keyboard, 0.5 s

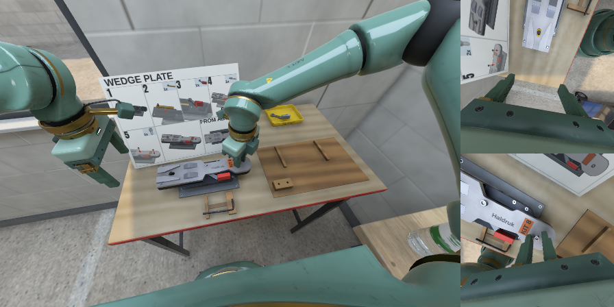R 30 398 281, 0 100 0, 60 0 80, 19. L -272 309 207, 0 100 0, 18 0 -98, 88. Base. Head -10 52. Camera 480, 0 79 62, 100 0 0

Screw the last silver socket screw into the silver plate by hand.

R> e57 x19
